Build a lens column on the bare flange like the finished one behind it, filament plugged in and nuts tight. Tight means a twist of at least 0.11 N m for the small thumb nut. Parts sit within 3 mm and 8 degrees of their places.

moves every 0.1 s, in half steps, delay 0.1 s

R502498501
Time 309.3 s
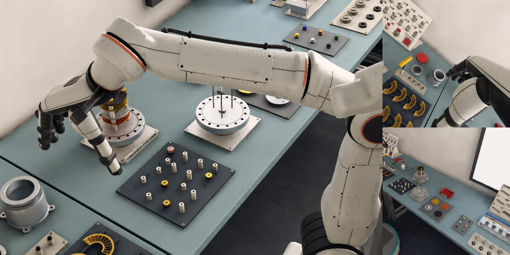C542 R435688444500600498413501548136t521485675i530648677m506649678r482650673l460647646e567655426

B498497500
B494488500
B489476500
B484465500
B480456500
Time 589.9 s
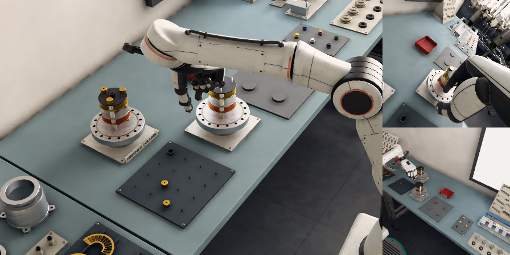C542 R490733537498600501548500588014t521541677i521591678m509562606r486557594l470556584e574680474

R459544419
R458544416
R460544417
R463542419497500501500
R464548422
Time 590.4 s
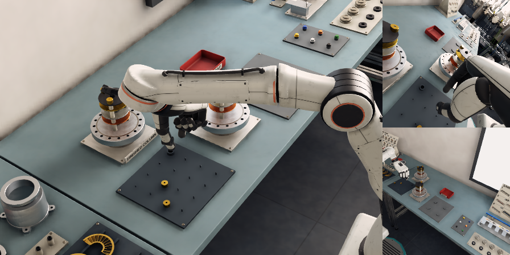C542 R478746514499600501548499588014t521541677i521591678m509562606r486557594l470556584e566684468

R467554433
R479556456
R492548482
R500526496
R503506499499502502500
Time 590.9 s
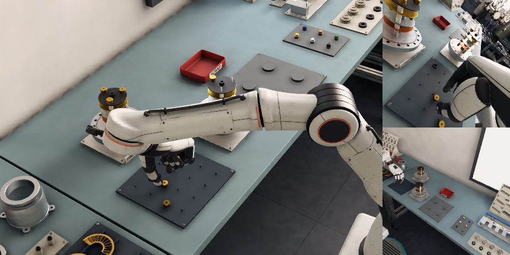C542 R471760499499600501549500587014t521541677i521591678m509562606r486557594l470556584e559688464

hold
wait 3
R503498502
hold
R503496502
R503496502
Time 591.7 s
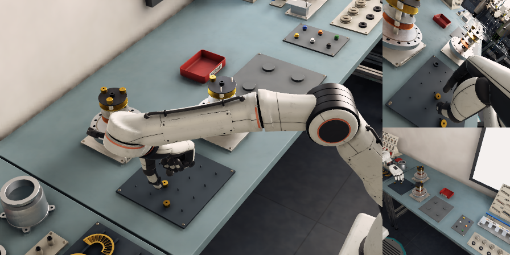C542 R471762499499600500549500587014t521541677i521591678m509562606r486557594l470556584e559688464

hold
hold
R502512508
R502524517
R501530514
R502524505t500503500i500497500
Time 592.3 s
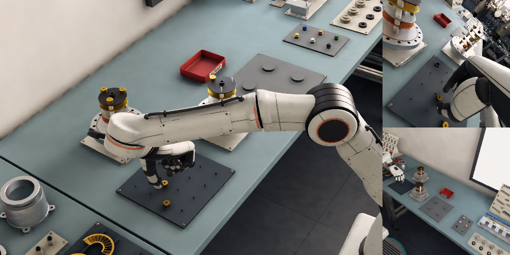C542 R471764501499600500549500587014t521541677i521591678m509562606r486557594l470556584e559689464

R503514502t500506500i501495500
R503504502i501495500
R502502501t500504500i501495500
R503502499t500504500i500495500
Rt500504500i500494500
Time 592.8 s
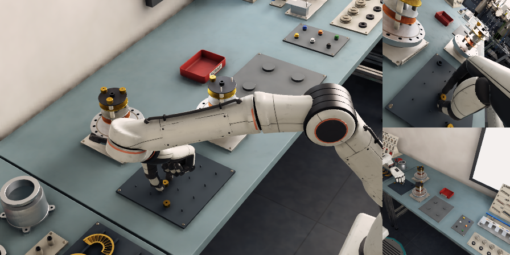C542 R471768502498600501549500587006t522547677i522586678m509562606r486557594l470556584e558689465

Rt499500500i500498500
Rt500503498i501495498m500500499r500500499
Rt500508498i501492497m500500496r500500496l501500497
Rt501510497i501490497m500499495l501501496
R501498498m500500495r500500496
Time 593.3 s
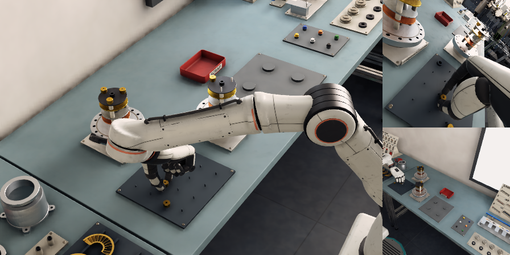C542 R471768502498600501549500587003t521548676i522583678m509562604r486557592l470556583e558689465

R500492500498498499500t501510497m500500495r500500496l501501496
R502470504498490499500i502490497m500500496r500500496
R508448509499480502500m500500496r500501496l500501497
R519438520499472502500m500500496r500501496l500501497
R527442529500466500500m500500496r499501496l500501497
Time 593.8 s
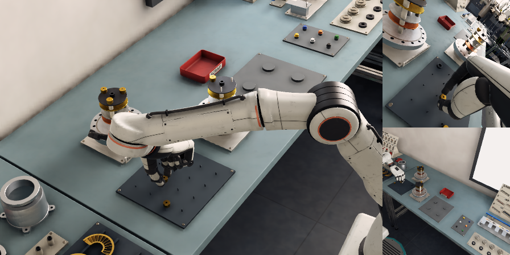C542 R471762502499600500542501591002t521549676i523583678m509562597r486558586l470557577e561687465

R533448539502464501500m500500496r499501496l500501497
R536454546502464501500m500500496l500501497
R539460549500464500500m500501497r500502498l500501498
R541462549500464500500
R540462548501464503500
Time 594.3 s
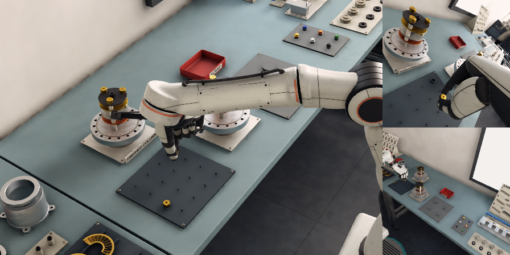C542 R478750514499600499510501600002t521549676i523583678m509563590r486559580l469559573e580677466

R540460548501464503500m500501499r499502499
R540460548502464501500
R539460549502464501500
R539460549502464501500
R540458548501464503500
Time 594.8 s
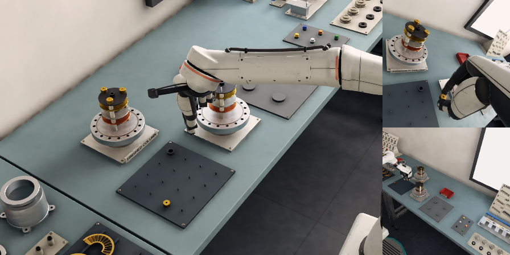C542 R487740527499600499475501597003t521549676i523583678m509564589r485561580l469560572e598673466

R541458546501464503500
R540456543502464501500
R539456545502464501500
R538458547499464502500
R539466552499464502500
